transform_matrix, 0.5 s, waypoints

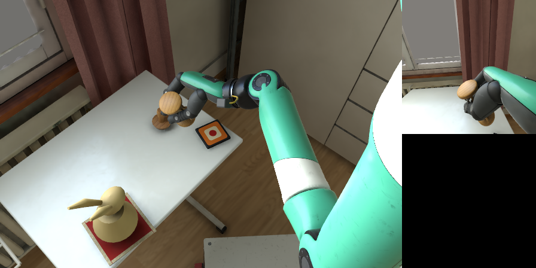R 325 -380 799, 61 15 -78, 45 -87 19, 2, tips 22 45 151, 30 68 153, 6 66 153. Camera 277 177 1525, -3 -56 -83, -100 5 0
matrix: 0.651 0.451 0.611 0.325 0.467 -0.872 0.146 -0.380 0.598 0.191 -0.778 0.799; gripper: 0.002; thumb: 0.022 0.045 0.151; index: 0.030 0.068 0.153; middle: 0.006 0.066 0.153

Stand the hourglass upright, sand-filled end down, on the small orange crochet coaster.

matrix: 0.500 0.277 0.821 0.278 0.239 -0.955 0.176 -0.392 0.832 0.108 -0.543 0.794; gripper: 0.000; thumb: 0.022 0.053 0.149; index: 0.030 0.063 0.152; middle: 0.006 0.064 0.152
